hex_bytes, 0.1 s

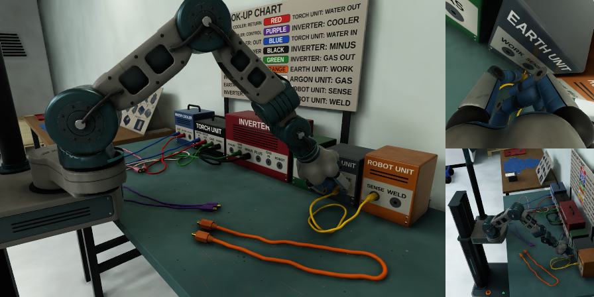R 299 331 728, 59 73 36, 52 0 -85, 11, tips 0 -8 156, -13 0 129, 0 22 159, 23 0 97. Base. Camera 391, -1 28 96, 100 2 0

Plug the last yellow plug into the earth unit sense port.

8147FD8127E2817810FFF800800800800800800800800800800800800800800800
